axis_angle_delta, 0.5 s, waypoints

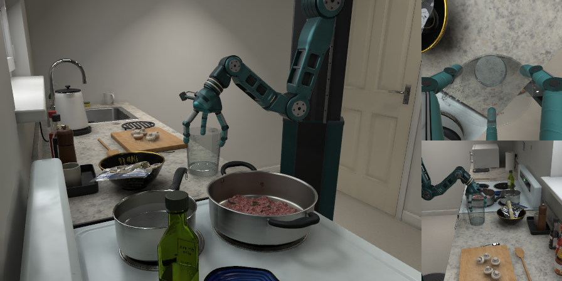R 293 -333 1044, -4 -13 -99, -79 61 -5, 110, tips 0 -64 153, 54 31 153, -55 31 153. Camera 1253 7 1312, -92 -30 -26, -31 95 0

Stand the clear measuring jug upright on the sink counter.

position: -0.1 0.0 -0.3; gripper: 9.5; thumb: 0.0 2.9 -0.1; index: -3.3 -3.2 -0.8; middle: 3.2 -3.1 -0.7
